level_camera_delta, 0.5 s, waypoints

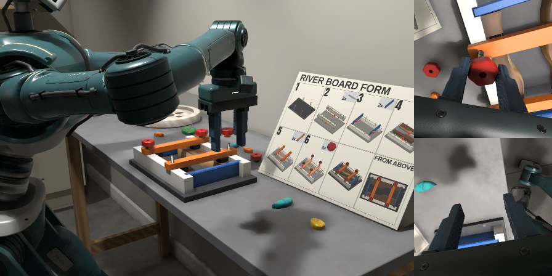R 38 273 859, 0 100 0, -84 0 -54, 51. L 48 331 1152, 0 100 0, -100 0 -8, 34. Base. Camera 456, -1 29 96, 100 2 0

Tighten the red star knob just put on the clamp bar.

R500500500 L502511498500500500466 B500500500
